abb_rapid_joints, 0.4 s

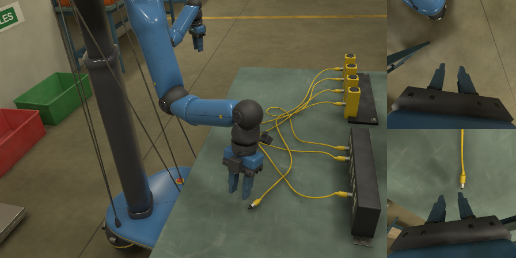R joints 54 10 100 -12 -107 77, 285 -581 856, -15 -15 -98, 71 -71 0, 32. L joints 56 0 113 0 -113 -32, 274 505 861, 0 1 -100, -41 91 1, 32. Torso joints 690. Base. Camera 173 -1266 1530, 1 83 -55, 99 -8 -10
T_ROB_R: MoveAbsJ [54.3,9.7,99.8,-12.4,-107.2,76.6], vmax, fine, tool0;
T_ROB_R: g_MoveTo 31.6;
T_ROB_L: MoveAbsJ [55.9,0.4,113.0,-0.2,-112.8,-32.1], vmax, fine, tool0;
T_ROB_L: g_MoveTo 32.4;
Set_torso [689.8];
Set_base [0.0,0.0,0.0];

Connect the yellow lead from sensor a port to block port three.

T_ROB_R: MoveAbsJ [50.2,14.7,87.2,-12.4,-102.2,89.5], vmax, fine, tool0;
T_ROB_L: MoveAbsJ [56.1,0.4,113.1,-0.1,-112.8,-32.2], vmax, fine, tool0;
